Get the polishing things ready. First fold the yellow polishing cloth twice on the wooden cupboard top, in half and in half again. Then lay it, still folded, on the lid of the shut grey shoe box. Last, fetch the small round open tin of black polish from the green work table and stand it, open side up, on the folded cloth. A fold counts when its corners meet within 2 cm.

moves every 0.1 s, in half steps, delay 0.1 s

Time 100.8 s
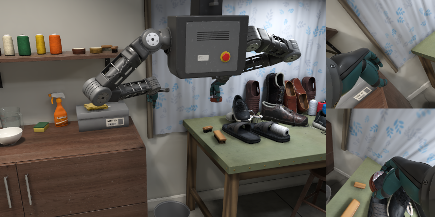C517 R576629703501600500474500597066t515508624i521587626m504590625r488585622e668551662 L480629673496594534509535407042t515482625i521425625m504425626r488424622e422583566

Rt502524497i499486499 B500576499
B500577499
B500577499
B500577499
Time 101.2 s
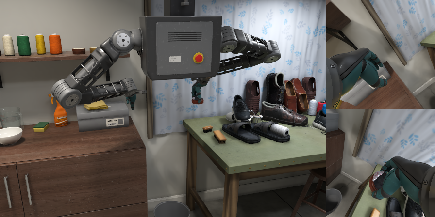C517 R546629694501600500475500597066t516508624i521587625m504590625r488585622e638551654 L450629665496594534509534407042t515482625i521425625m504425626r488424622e391583558

B500576500
B499575500
B499573499
B500571499
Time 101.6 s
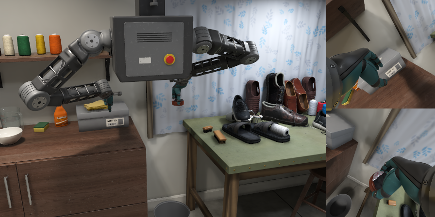C517 R515629686501600500475500597066t516508624i521587625m504590625r488585622e607551645 L419629657496594534509534407042t515482625i521425625m504425626r488424622e360583549

B500569499
B500566500
B500563499
Rt500524497 B499559499
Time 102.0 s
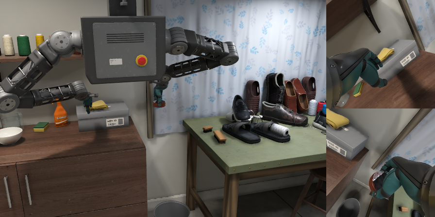C517 R487629678501600500475500597066t516508624i521587625m504590625r488585622e579551637 L391629649496594534509534406042t515482625i521425625m504425626r488424622e332583542

B499555499
B500551500
B500547500
B500543500
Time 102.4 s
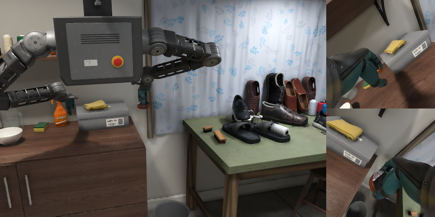C517 R464629672501600500475500597066t516508624i521587625m504590625r488585622e556552631 L368629643497594534508534406042t515482625i521425625m504425626r488424622e309583536

B500538500
B499533500
B499527499
B500522499
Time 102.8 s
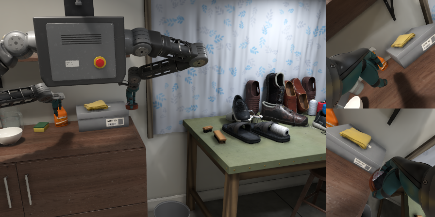C517 R448629668501600500475500597066t516508624i521587625m504590625r488585622e540552627 L352629639497594534508534406042t515482625i521425625m504425626r488424622e293583532

Rt499524497 B500516500
B500511500
B500506500
hold
